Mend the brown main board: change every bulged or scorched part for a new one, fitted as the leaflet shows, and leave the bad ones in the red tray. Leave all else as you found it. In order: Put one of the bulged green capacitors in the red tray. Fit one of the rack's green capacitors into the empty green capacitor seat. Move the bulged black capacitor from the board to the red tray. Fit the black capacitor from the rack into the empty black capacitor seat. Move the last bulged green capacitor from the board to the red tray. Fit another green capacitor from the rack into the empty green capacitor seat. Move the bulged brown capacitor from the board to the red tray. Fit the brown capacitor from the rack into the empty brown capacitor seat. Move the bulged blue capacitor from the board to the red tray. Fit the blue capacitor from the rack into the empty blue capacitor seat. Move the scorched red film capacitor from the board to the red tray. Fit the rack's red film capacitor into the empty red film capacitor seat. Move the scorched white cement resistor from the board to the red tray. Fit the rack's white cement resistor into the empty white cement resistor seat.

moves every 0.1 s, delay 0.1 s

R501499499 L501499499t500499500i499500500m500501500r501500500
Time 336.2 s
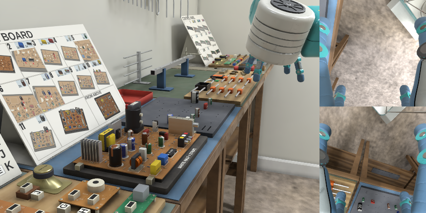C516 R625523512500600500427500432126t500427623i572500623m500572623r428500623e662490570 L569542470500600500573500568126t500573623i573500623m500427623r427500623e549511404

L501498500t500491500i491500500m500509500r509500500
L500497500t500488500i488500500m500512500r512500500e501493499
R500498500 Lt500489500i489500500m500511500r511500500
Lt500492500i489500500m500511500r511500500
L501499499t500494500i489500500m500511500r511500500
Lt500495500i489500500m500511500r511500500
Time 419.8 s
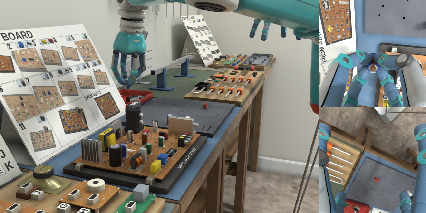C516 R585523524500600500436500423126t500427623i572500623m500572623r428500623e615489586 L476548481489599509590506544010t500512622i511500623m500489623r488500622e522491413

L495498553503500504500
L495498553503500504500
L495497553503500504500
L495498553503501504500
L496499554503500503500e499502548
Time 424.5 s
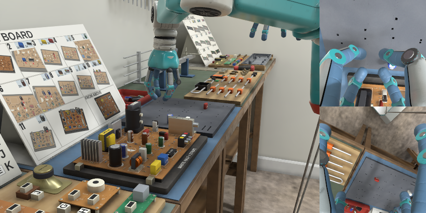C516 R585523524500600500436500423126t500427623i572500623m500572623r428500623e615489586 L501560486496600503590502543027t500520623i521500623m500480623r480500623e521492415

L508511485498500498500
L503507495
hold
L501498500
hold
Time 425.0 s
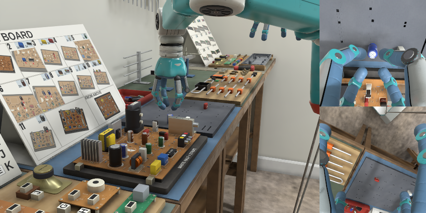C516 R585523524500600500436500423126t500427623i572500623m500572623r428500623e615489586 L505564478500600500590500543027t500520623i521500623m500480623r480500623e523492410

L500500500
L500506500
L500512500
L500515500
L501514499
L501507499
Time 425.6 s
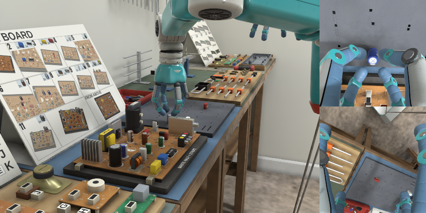C516 R585523524500600500436500423126t500427623i572500623m500572623r428500623e615489586 L505569478500600500590500543027t500520623i521500623m500480623r480500623e522494411

hold
hold
Lt500496500i495500500m500505500r503500500
Lr504500500
Lt500495501i495500500m500506500
Lt500495500i494500499m500506499r504500500
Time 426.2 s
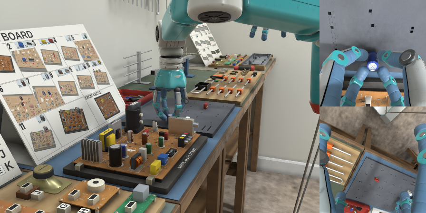C516 R585523524500600500436500423126t500427623i572500623m500572623r428500623e615489586 L505572478500600500590500543020t500517623i517500623m500483623r482500623e522495411

Lt500495500i494500500m500506500r504500501
Lt500494500i495500500m500505500r504500501
L500497500t500499500i499500500m500500499r505500500
L500493500t500500499i500500499m500500499r506500499
L500489500t500493496i491500495m500510495r508500495
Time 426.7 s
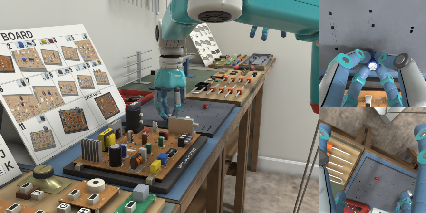C516 R585523524500600500436500423126t500427623i572500623m500572623r428500623e615489586 L505571478500600500590500543014t500513624i513500624m500486624r487500624e522495411

L501485499t500488494i483500492m500517492r513500492
L501483499t500488494i483500491m500517492r513500492
Li484500492
L501495500r513500493
hold
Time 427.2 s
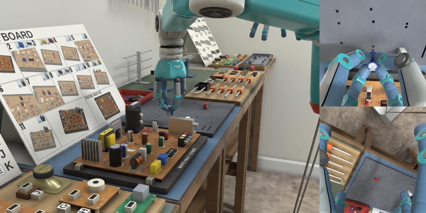C516 R585523524500600500436500423126t500427623i572500623m500572623r428500623e615489586 L505565478500600500590500543010t500512623i512500623m500488623r488500623e523493410

hold
L497490492
L493483483
L488483470
L483487458
L479492451500501500500
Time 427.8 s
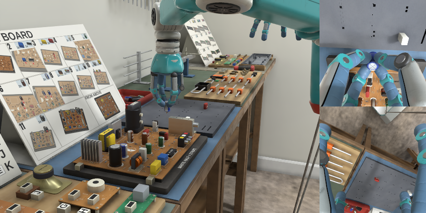C516 R585523524500600500436500423126t500427623i572500623m500572623r428500623e615489586 L502560471500600500590500543010t500512623i512500623m500488624r488500623e527491404

L478496450500501501500
L479498450
L479498450
L479499450500501501500
L480502452
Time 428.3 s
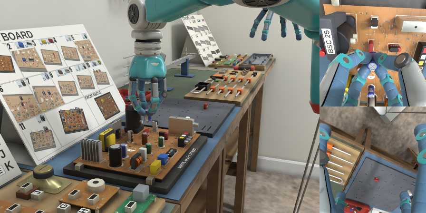C516 R585523524500600500436500423126t500427623i572500623m500572623r428500623e615489586 L490559444499600500590501543010t500512623i512500623m500488624r488500623e538488391

L486507464
L491511478i484500491m501516491
L496513489m501516491
L499513497m501516491
L501508500m501516491
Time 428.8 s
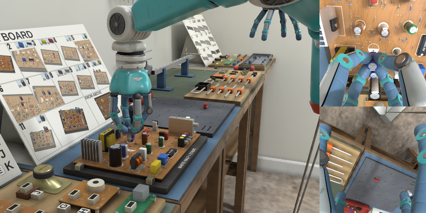C516 R585523524500600500436500423126t500427623i572500623m500572623r428500623e615489586 L483564427498600500591501542010t500512623i512500623m500488623r488500623e541488388

L501501500m502516491
Lm502516491
Lm502516491
Lm502516491
L500499500m502516491
L500501500501500501500m502516491
L501502500m502516491
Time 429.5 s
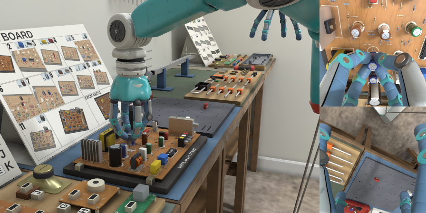C516 R585523524500600500436500423126t500427623i572500623m500572623r428500623e615489586 L483566427498600500591502542010t500512623i512500623m500488623r488500623e540488388

L501501500m502516491
L501501499m502516492
L500502499m502516492
Lm502516492
Li483500490m502517490
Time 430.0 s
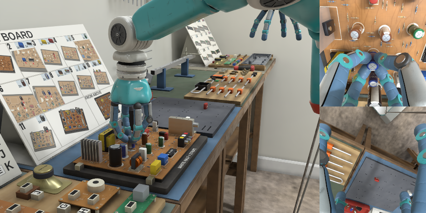C516 R585523524500600500436500423126t500427623i572500623m500572623r428500623e615489586 L483568427497600501591502542010t500512623i512500623m500488624r488500623e540488388

Lt501487494i481500489m502519489r516500492
Lt501486492i479500487m502520487r517500490
Lt501485492m502521487r518500489
L501502500m502521487
L501504500t501486492m502521487
L501505499t501486492m502521487
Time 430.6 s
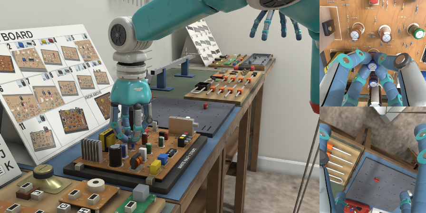C516 R585523524500600500436500423126t500427623i572500623m500572623r428500623e615489586 L483568427497600501591502542010t500511623i512500623m500488623r488500623e540488388

L500505499t501486492m503521487
Lt501486492m503521487r517500490
Lt501486492m503521487
L501501499t501486492m503521487
L501499499t501486492m503521487
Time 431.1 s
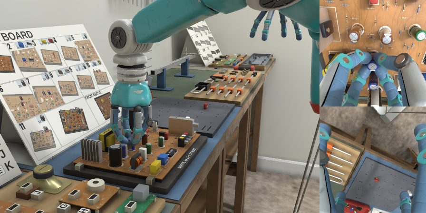C516 R585523524500600500436500423126t500427623i572500623m500572623r428500623e615489586 L483569427497600501591502542010t500511623i512500623m500488623r488500623e540488389

L501498500t501486492m503521487
L501497500t501486492m503521487
Lt501486492m503521487
Lt501486492m503521487
Lt501486492i478500486m503521487
Lt501486492m503521487
Lt501489494i483500490m502516491r513500493
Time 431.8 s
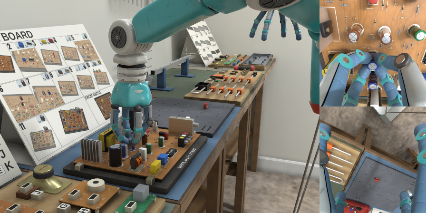C516 R585523524500600500436500423126t500427623i572500623m500572623r428500623e615489586 L483569427497600501591502542010t500512623i512500623m500488623r488500623e540488388

Lt500496498i494500497m501506497r505500498
L500498500t500501500i501500500m500499500r499500500
L500499500t500502500i502500500m500498500r498500500
Lt500503500i503500500m500497500r497500500
L501497499t500504500i504500500m500496500r496500500
L501494499t500505500i505500500m500494500r494500500
L501486500m500496500r496500500
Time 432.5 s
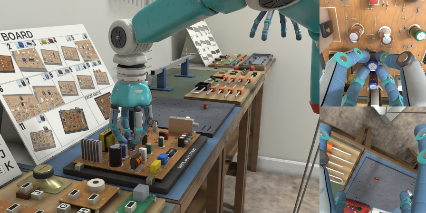C516 R585523524500600500436500423126t500427623i572500623m500572623r428500623e615489586 L483569427497600501591502542018t500516624i515500624m500485624r485500623e540488388

L503479502r498500500
L514479512500502500500
L527483524499503499500
L535488530499504498500
L535494529499504498500
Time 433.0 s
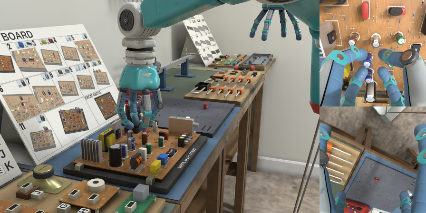C516 R585523524500600500436500423126t500427623i572500623m500572623r428500623e615489586 L489561433498600501592502539025t500519624i519500624m500481624r481500623e543486387

L525504520500503499500
L514511511
L506509504
L502502501500500499500
hold
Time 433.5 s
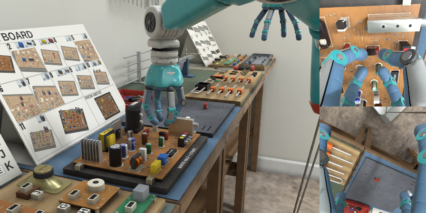C516 R585523524500600500436500423126t500427623i572500623m500572623r428500623e615489586 L500563442499600500593501536025t500519624i519500624m500481624r481500623e542486387

hold
L500507500
L499515500
L499517500
L501515499
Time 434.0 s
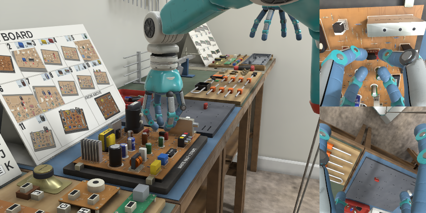C516 R585523524500600500436500423126t500427623i572500623m500572623r428500623e615489586 L500567442500600500594500535025t500519624i519500624m500481624r481500623e541487388

L501509499
hold
hold
hold
Lt500494500i494500500m500506500r505500500
hold
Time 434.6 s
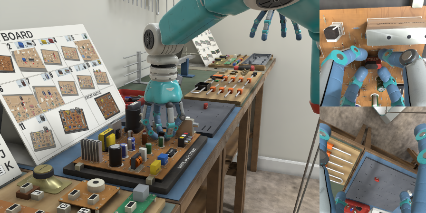C516 R585523524500600500436500423126t500427623i572500623m500572623r428500623e615489586 L500572442500600500594500535025t500519624i519500624m500481624r481500623e540488389

Lt500495499m500506499r505500499
Lt500497498i495500497m500505497r504500498
L501495500t500494496i491500495m500510495r508500496
L501490500t500492496i490500494m500511494r510500495
L501483500t500490494i486500492m500515491r513500492
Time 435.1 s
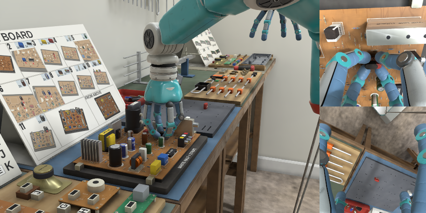C516 R585523524500600500436500423126t500427623i572500623m500572623r428500623e615489586 L500571442500600500594500535014t500514623i513500622m500486623r487500622e540488389

L500476500t500487493i483500490m500519489r517500490
L501480499t500490494i485500492m500516491r514500492
Lt500492496i488500494m500514493r511500494
hold
hold
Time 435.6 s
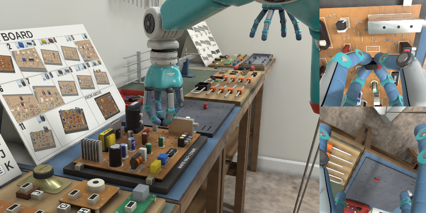C516 R585523524500600500436500423126t500427623i572500623m500572623r428500623e615489586 L500563442500600500594500535012t500512622i512500622m500487622r488500621e542486387

Li488500493m500514492
L500496500
L499487504500501500500
L497478510500503501500i489500494m500513493r510500495
L492476525501508502500
L487479539502511502500t500493496m500512493
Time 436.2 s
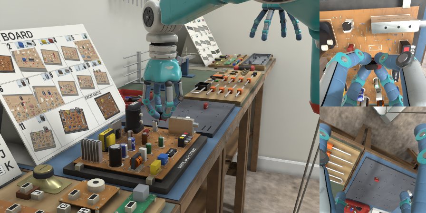C516 R585523524500600500436500423126t500427623i572500623m500572623r428500623e615489586 L499559444500600500594500533012t500512622i512500622m500487622r488500621e541486388

L484487546502513502500i490500495
L483494549501514503500m500512494
L483497550501515504500e471511537
L483498551502515504500e475508538
L483498551502515504500
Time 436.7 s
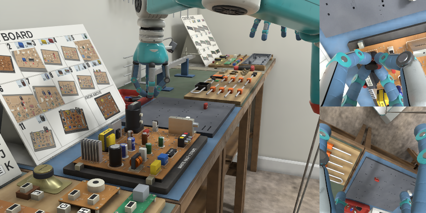C516 R585523524500600500436500423126t500427623i572500623m500572623r428500623e615489586 L491553469495600503599504509012t500513622i512500622m500487622r488500621e527492404

L484499550501514504500
L483499550501514504500
L483499550501514504500
L484498550501514504500
L484498550501515505500t500492496i488500494m500514493r512500494
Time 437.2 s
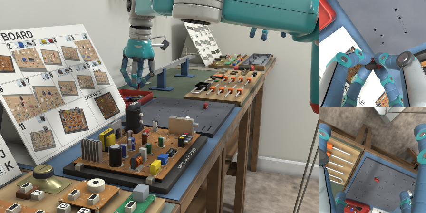C516 R585523524500600500436500423126t500427623i572500623m500572623r428500623e615489586 L481554498490599507598511482012t500513622i512500622m500487622r488500621e516498428

L483499550501515505500t500490495i486500492m500516491r514500492
L483500549500514505500t500489494i484500491m500517490r515500491
L483506548500514505500
L484513544500513505500
L489528531500509503500
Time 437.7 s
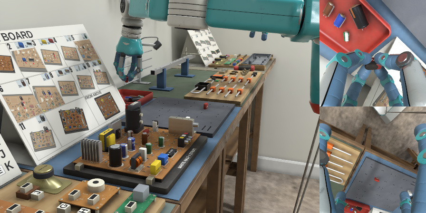C516 R585523524500600500436500423126t500427623i572500623m500572623r428500623e615489586 L471555525485598511588518456011t500512622i512500622m500488622r488500621e515503456

L494539516500505502500
L497538505
L499528501t500492496i487500493m500514492r512500493
L501514500t500494497i490500495m500511494r510500495
L501504499501500501500
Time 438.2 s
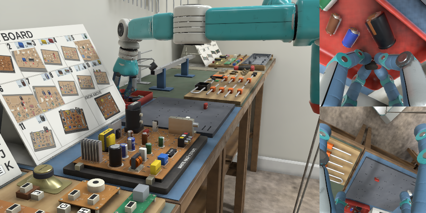C516 R585523524500600500436500423126t500427623i572500623m500572623r428500623e615489586 L468573535483598512583520448011t500512622i512500622m500488622r488500621e518513469

hold
hold
L501497499t500495497i492500496m500509495r507500496
Lt500498499i497500499m500503499r503500499
L500497500t500501500i501500500m500499500r499500500
